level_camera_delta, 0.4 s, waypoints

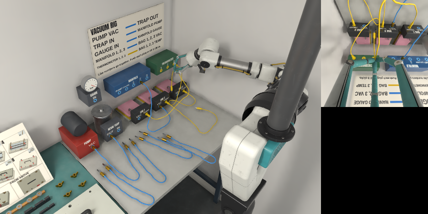R 86 845 1336, -51 71 48, -85 -35 -39, 0, tips 0 -5 200, 6 4 201, -4 3 201. Base. Camera 1101, 0 64 77, 100 0 0

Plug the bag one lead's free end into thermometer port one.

R500499500t500507498i492494497m508495496
